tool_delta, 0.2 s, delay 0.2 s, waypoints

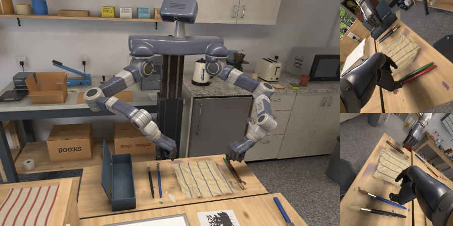R 17 673 904, 0 100 0, 100 0 2, 25, tips 15 19 124, 15 74 125, 7 44 75, -10 40 66, -21 39 59. L 346 699 940, 0 100 0, 98 0 20, 26, tips 15 -19 124, 15 -75 126, 7 -44 74, -10 -41 66, -21 -39 59. Base. Camera 777, 2 44 90, 100 -5 0

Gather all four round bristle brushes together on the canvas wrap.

R490480520500500501508t500495500i500505500m500500499r500500499l500500500 L498510540500500500499t500499500i500500500m500500500r500500500l500500500 B500500500
